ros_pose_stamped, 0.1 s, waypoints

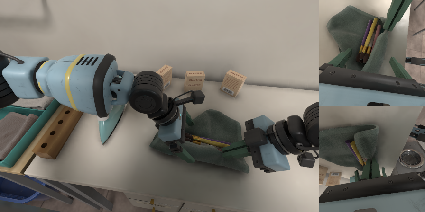R 406 -142 886, 6 55 -83, -100 0 -7, 4. L 436 -42 878, 0 -56 -83, -100 0 0, 110. Base. Head 9 49. Camera 201 12 1279, 65 10 -75, 15 -99 0
right_pose: {position: {x: 0.4065, y: -0.1421, z: 0.8865}, orientation: {x: -0.683, y: 0.670, z: 0.179, w: 0.230}}
right_gripper: {position: 0.0038}
left_pose: {position: {x: 0.4361, y: -0.0424, z: 0.8779}, orientation: {x: 0.677, y: -0.675, z: 0.207, w: 0.207}}
left_gripper: {position: 0.1100}
base: {forward: 0.0000, left: 0.0000, turn_left: 0.000}
head: {pan: 0.152, tilt: 0.849}

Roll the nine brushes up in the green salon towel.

right_pose: {position: {x: 0.4122, y: -0.1424, z: 0.8945}, orientation: {x: -0.676, y: 0.676, z: 0.203, w: 0.212}}
right_gripper: {position: 0.0030}
left_pose: {position: {x: 0.4327, y: -0.0530, z: 0.8619}, orientation: {x: 0.679, y: -0.676, z: 0.203, w: 0.203}}
base: {forward: 0.0000, left: 0.0004, turn_left: 0.000}
head: {pan: 0.154, tilt: 0.849}
